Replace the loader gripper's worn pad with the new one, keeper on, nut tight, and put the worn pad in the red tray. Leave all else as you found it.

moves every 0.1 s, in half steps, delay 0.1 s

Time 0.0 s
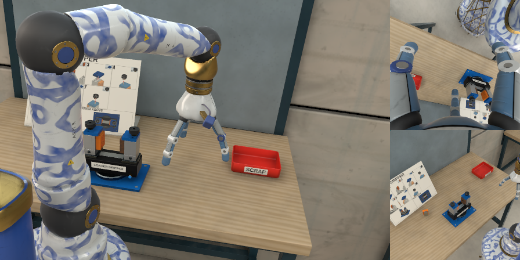C527 R504613445499600499403500524142t500418647i571541647m429541647e446541389

hold
R495500506500508500500t500506500i495497500m505497500
R489502516500524500500t500512500i490494500m510494500
R474504536500548500500t500511500i490494500m510494500
R459508560500576500500t500509499i491495499m509495499
R450512571500594500500t500506500i491495500m509495500
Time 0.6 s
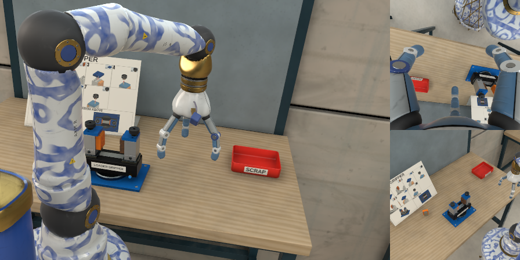C527 R498614453500600499417500556121t500431647i559534647m441534647e446541392

R451512566502600501500t500505500i490495500m510495500
R458510559502602501500t500506500i490494500m510494500
R463510553503604500500t500507500i490494500m510494500
R466510549503604500500t500508500i490494500m510494500
R468508544502604501500t500508500i490494500m510494500
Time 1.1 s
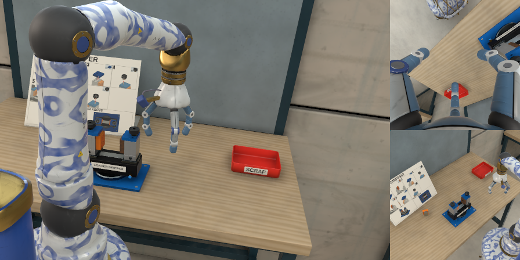C527 R487617469500600499497501600092t500441647i545526647m455526647e447540399

R471508541502604501500t500508500i490494500m510494500
R472508539502602501500t500508500i496498500m504498500
R472508539502602501500t500509500i495498500m505497500
R472508539503604500500t500510500i497498500
R472508539503604500500t500501500
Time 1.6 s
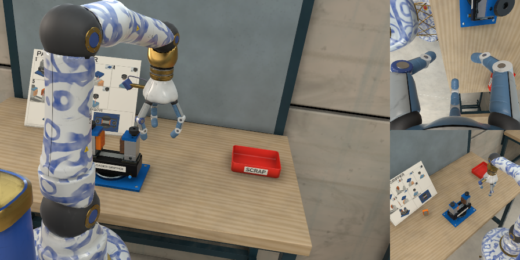C527 R479619480500600499581500559069t500454647i536521647m465520647e448541406

R472508539502602501500t500511498i483490495m517490495
R472508542502602501500t500503500i499500500m501500500
R469510542502604501500t500505500
R467510545503604500500
R465512547502604501500
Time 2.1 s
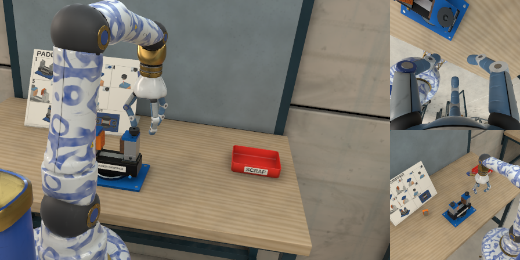C527 R471622491500600500595500467060t500461646i533519647m468519647e450542414

R464512551502602501500
R463514553502602501500
R463514550502596501500
R468516544502588501500
R478516529503562500500
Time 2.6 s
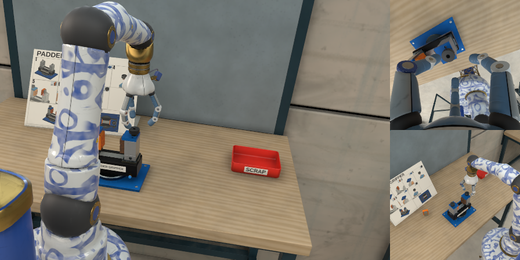C527 R462626504500600499533500406062t500461646i534520647m467520647e450545426

R490514512501528498500
R499508502
hold
hold
hold
R500516500t500503500i497498500m503498500
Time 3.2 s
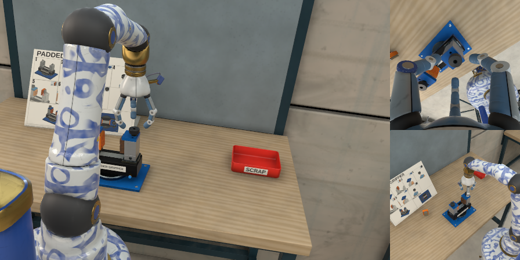C527 R461628506500600500521500402062t500461646i534520647m467520647e450545427

R502530501t500509500i492495500m508495500
R502534501t500512500i489494500m511493500
R501530498t500512500i489494500m511493500
R500518500502500501500t500512500i489493500m511493500
R500506500t500504500i497498499m503498499
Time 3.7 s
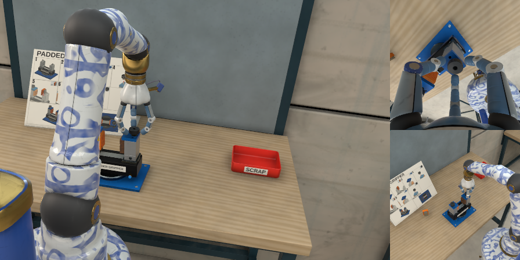C527 R461635506500600500521500402036t500474647i523514647m478513647e450546429

R500500500500492500500t500504498i494496497m507496497
R500498500500480500500t500506497i491495495m510495495
R500498500500464500500t500507497i489494495m511494495
R500498500500450500500t500504499i492495497m509496497
R500498500500426500500
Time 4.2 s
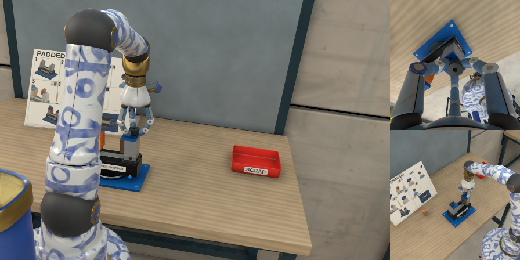C527 R461636506500600500540500408026t500480645i518512646m481510646e451546429

R500498500500402500500i493494497
R500498500500390497500t500505498i492493496m510496496
R500498500500388497500t500506497i491493495m511495495
R500498500500388500500t500507497i490492495m512494494
R502498501500388500500
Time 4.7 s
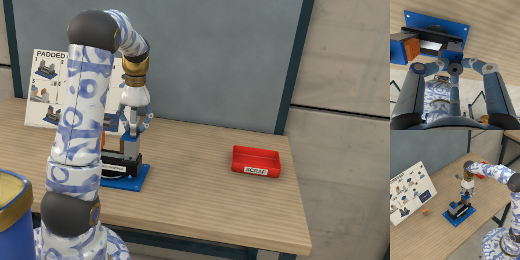C527 R461635506500600500597500477026t500479646i518511646m481510646e452546429

R502498501498388499500m512495494
R500498500498388499500
R499498502500388500500
R500498500500388500500
R500498500498388499500
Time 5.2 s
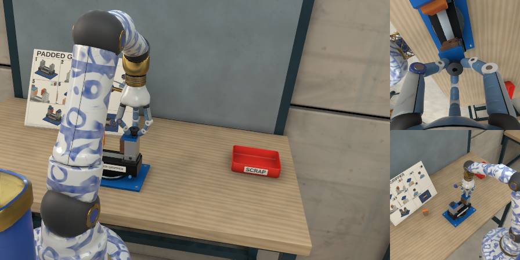C527 R461635506500600500569500572026t500479646i518511646m481510646e455546429

R500498500498388499500
R500498500500390500500
R500498500500390500500
R500498500500388497500
R500498500500388497500
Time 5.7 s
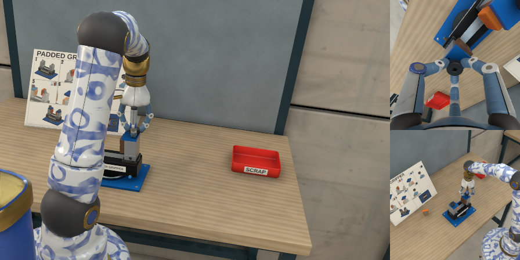C527 R461635506500600500473500596026t500479646i518510646m482510646e457546428

R500498500498388499500e518502497
R500498500498388499500
R500498500500388500500
R500498500500388500500
R500498500498388499500
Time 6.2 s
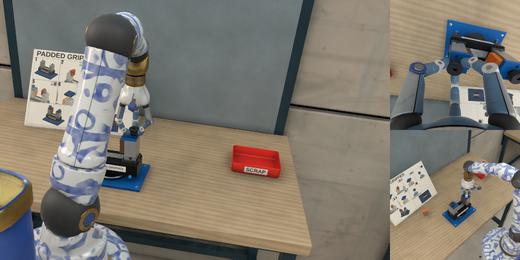C527 R461635506500600500403500524026t500479646i518510646m482510646e461547428

R500498500498390499500
R503498500498388499500
R503498500500388500500
R502500501500388500500
R502500501500396500500e524506500
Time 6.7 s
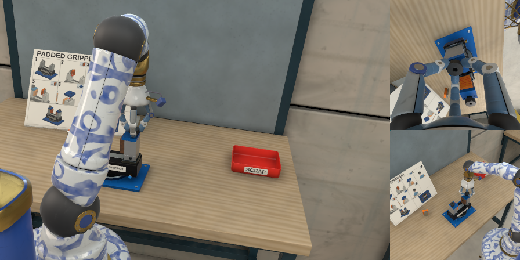C527 R461635506500600500430500429026t500479646i518511646m482510646e465548428

R502498501501434498500
hold
hold
hold
R502500501500508500500t500503499i495495498m506497498
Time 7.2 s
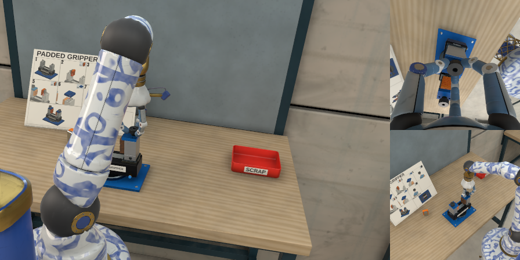C527 R461635506500600500463500407026t500480646i518511646m482511646e467548428

R502500501500520500500t500499500i500499500m501500500
R502498501500540500500i501501500m499500500
R500500500500562500500t500498500i501501500m498500500
R500500500502588501500t500498500i501502500
R500500500502608501500t500497500i502502500m498500500
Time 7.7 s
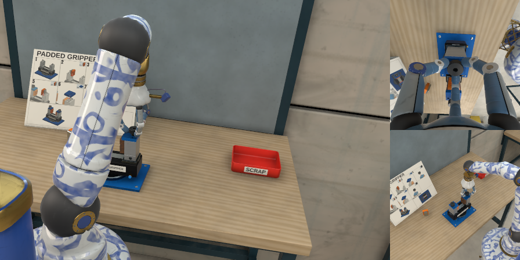C527 R461635506500600500432500426030t500478646i520512646m480512646e465548428

R501498498502618501500t500496500i503502500m497502500
R500500500502620501500t500497500
R498500499502620501500t500498500i503501500m498502500
R500500500500620503500t500498500m498501500
R500498500500620503500t500498501
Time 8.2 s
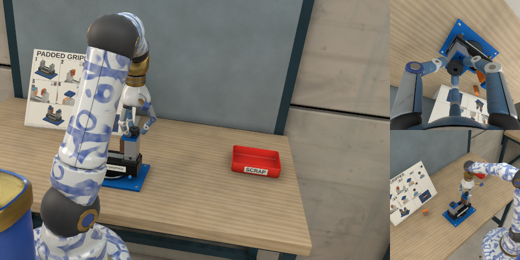C527 R461635506500600501404500527038t500473646i524514647m477514646e460547428

R500498500500620500500
R500500500500620500500
R499500502502620501500m499500500
R500498500502620501500
R500498500502620501500
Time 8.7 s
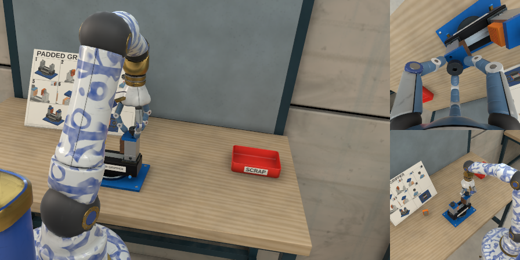C527 R461635506500600500482500598041t500471647i524514647m475514646e456546428

R500500500502620501500
R500500500500620503500
R498500499500620503500
R500500500500620500500
R500500500500620500500
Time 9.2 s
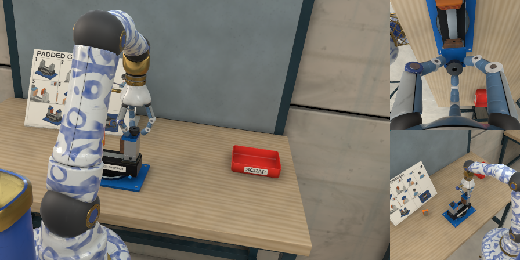C527 R461635506500600500581500559041t500471647i524514647m475514646e453546429

R500500500502620501500
R501500498502620501500
R501500498502620501500
R500498500500620500500
R500498500500620500500
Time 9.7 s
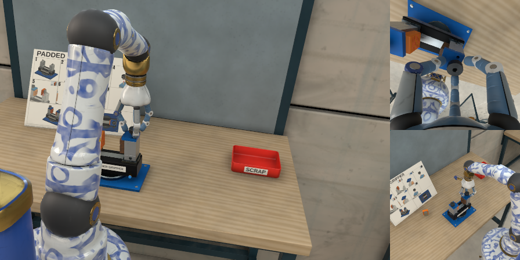C527 R461635506500600500588500453041t500471647i524514647m475514646e451546429

R500500500502618501500
R500500500502610501500
R500500500500570500500
R500500500500526500500
hold
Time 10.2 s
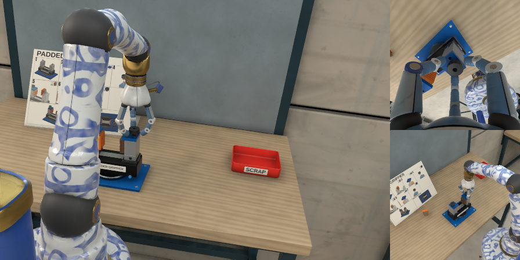C527 R461635506500600500521500402041t500471647i524514647m475514646e449546429

hold
R500498500500496500500t500503500i498499500m502499500
R500498500500490500500t500509500i493496500m507496500
R500500500500484500500t500507500i495497500m506497500
R500500500500478500500t500504498i494497498m506497498
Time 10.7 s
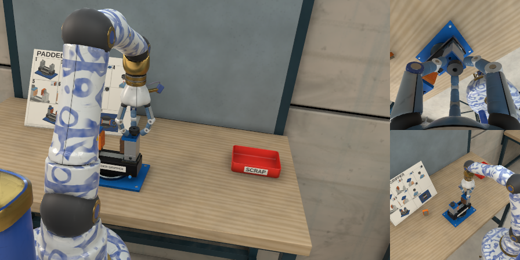C527 R461635506500600500525500403032t500477647i521512647m478512647e449546429

R500500500498466499500t500507497i490495496m510495496
R500500500498450499500i491495496
R500500500500420500500i493494497m508496497
R500498500500394500500e515500497
R500498500500384500500i492493496m509496496
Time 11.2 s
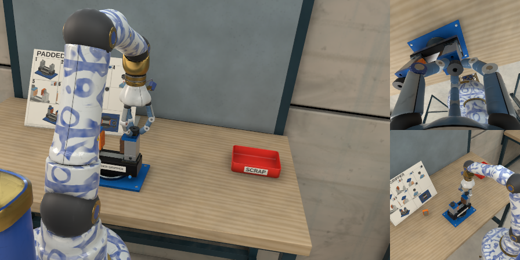C527 R461635506500600500570500428026t500480646i518511646m481510646e451546429

R500500500500380500500t500507497i491492495m511495495
R500500500501380498500t500508497i490492495m512495495
R500498500500380497500
R500498500498380499500
R500498500498378499500i490492495
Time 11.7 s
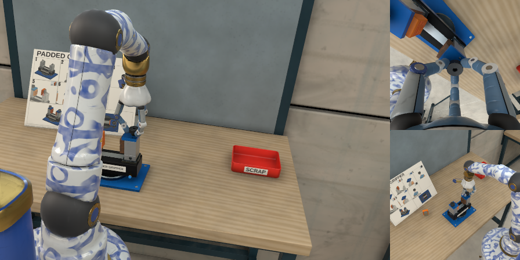C527 R461635506500600500595500531026t500480646i518511646m481510646e453546429

R500498500500380500500
R500500500498380499500
R500500500498380499500
R500498500498380499500
R500498500500380500500
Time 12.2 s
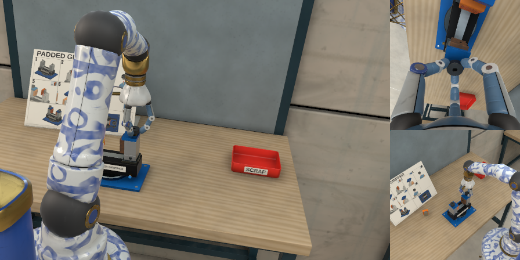C527 R461635506500600500514500599026t500480646i518511646m481510646e456546428

R500500500500378500500e517502499
R500500500498378499500
R502498501500380497500i491491495
R500500500500380497500
R500500500498380499500
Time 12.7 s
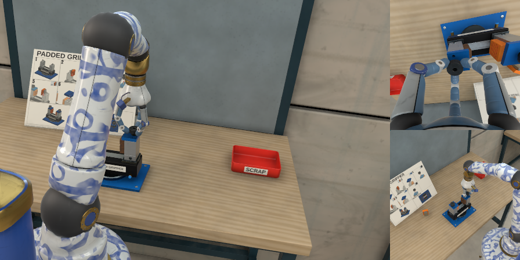C527 R461635506500600500417500555026t500479646i518510646m482510646e459547428

R500500500498380499500
R500500500500380500500
R503500500500380500500e524504500
R503500500498380499500t500509496m510494495
R502500501498380499500
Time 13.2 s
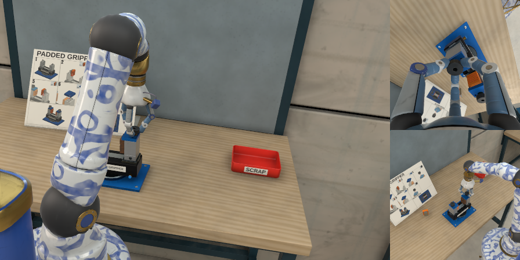C527 R461635506500600500414500449026t500480646i518510646m482511646e464548428

R502500501498388499500
R502500501500430500500
R500500500500474500500
hold
hold
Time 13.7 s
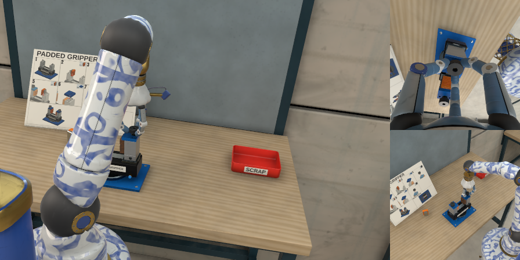C527 R461635506500600500463500407026t500480646i518510646m482511646e467548428

R502500501500510500500t500505498i494494497m506496497
R502500501500520500500t500502499i498498499m502498499
R502500501502538501500t500499500i500501500m499500500
R501500498502560501500t500499500i501501500m499500500
R500500500500586500500t500498500i501501500m498500500
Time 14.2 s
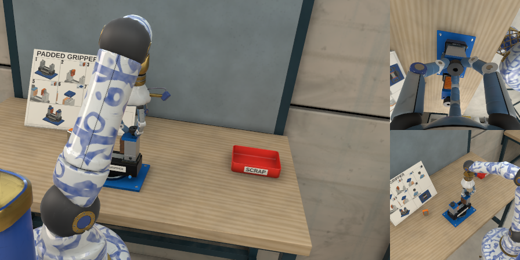C527 R461635506500600500444500417028t500479646i519511646m480512646e465548428

R500500500500608500500t500498500i502501500m498500500
R500500500502618501500t500495500i504503500m496502500
R498498499502620501500t500495500i504503500
R500498500500620500500t500496500m497502500
R500500500500620500500
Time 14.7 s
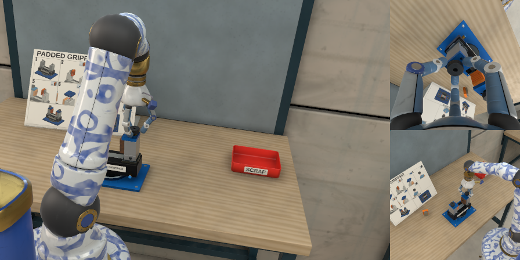C527 R461635506500600500400500505038t500473646i524514646m477513646e460547428

R500500500502620501500
R500498500502620501500
R500498500502620501500
R500500500502620501500t500499500
R500500500502620501500
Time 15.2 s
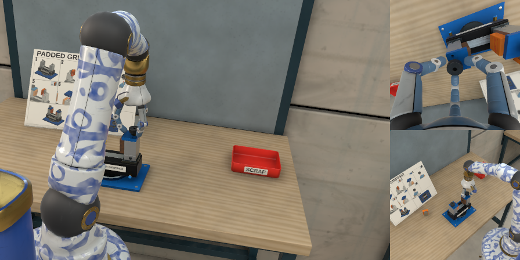C527 R461635506500600500461500592041t500472646i525514646m476514646e457546428

R500500500500620503500
R500500500500620503500
R500500500500620500500
R500498500500620500500
R500500500502620501500
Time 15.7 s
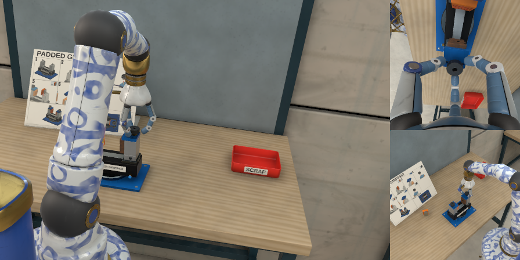C527 R461635506500600500566500575041t500471646i525514646m476514646e454546429

R500500500502620501500
R500500500502618501500
R500500500502620501500
R500500500502620501500
R500498500500620500500
